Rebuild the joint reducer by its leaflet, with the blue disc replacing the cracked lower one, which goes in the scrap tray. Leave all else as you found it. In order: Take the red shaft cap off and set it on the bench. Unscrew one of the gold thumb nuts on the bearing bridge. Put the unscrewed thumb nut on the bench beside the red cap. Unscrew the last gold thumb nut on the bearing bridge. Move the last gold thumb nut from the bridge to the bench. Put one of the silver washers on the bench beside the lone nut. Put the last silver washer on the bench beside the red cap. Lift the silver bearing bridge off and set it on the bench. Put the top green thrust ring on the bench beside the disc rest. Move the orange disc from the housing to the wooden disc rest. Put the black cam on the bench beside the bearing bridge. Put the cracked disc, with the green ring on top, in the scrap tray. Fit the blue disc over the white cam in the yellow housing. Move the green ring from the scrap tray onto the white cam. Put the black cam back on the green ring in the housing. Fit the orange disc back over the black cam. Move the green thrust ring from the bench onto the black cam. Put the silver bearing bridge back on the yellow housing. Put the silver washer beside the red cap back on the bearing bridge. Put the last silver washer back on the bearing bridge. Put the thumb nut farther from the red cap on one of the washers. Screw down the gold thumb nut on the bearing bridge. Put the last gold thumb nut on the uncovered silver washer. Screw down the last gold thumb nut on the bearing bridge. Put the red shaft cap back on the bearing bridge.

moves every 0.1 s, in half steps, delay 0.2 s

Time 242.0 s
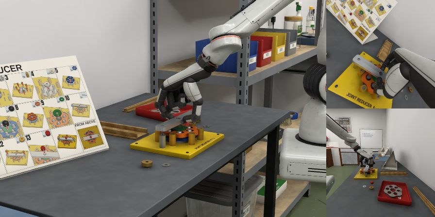C514 R512610650498600497412500547016t524540654i525589656m509564589r485561579l469559572e631493657

R500484500
hold
hold
hold
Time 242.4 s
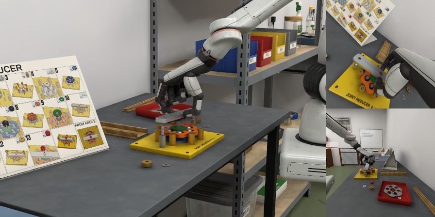C514 R512607650498600497412500547016t524540654i525589656m509564589r485561579l469559572e633493657

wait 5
R500498500502498500500
hold
R500498500504498498500
R500498500504498498500
R500500500504498498500
hold
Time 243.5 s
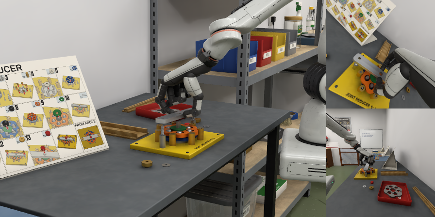C514 R512607650499600499412500547016t524540654i525589656m509564589r485561579l469559572e633493657

R502500502502498500500
R502502502502498500500
R502506502
R502508502
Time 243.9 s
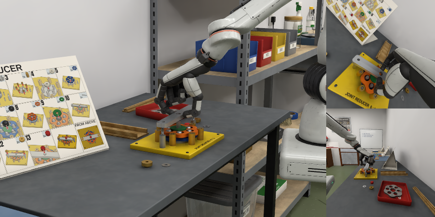C514 R512607650500600501411500546016t524540654i525589656m509564589r485561579l469559572e632493657

R502510502
R502498502
R502496502
hold
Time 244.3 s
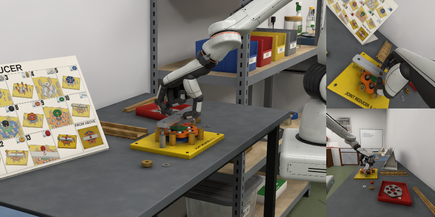C514 R512608650499600501411499545016t524539654i525589655m509564589r485561579l469559572e631493657

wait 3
R502492502
R502488502
R500488500
hold
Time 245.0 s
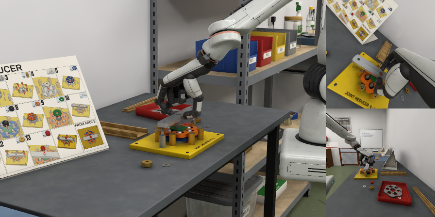C514 R512608650500600501411499545016t524539654i525589656m509564589r485561579l469559572e632493657

hold
hold
hold
hold
